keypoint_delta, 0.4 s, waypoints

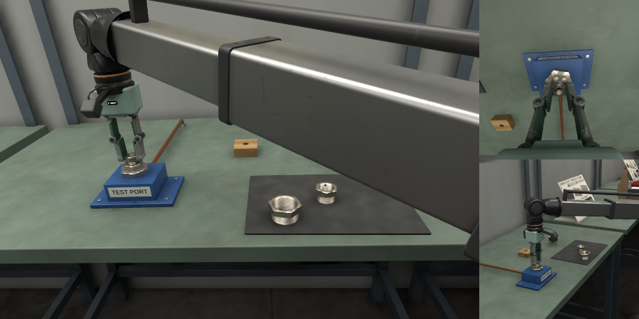R -236 256 586, 0 100 0, -100 0 7, 24. Base. Camera 354, -3 44 90, 100 6 0

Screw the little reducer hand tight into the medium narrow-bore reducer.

R500499500464500485535500515 B500500500
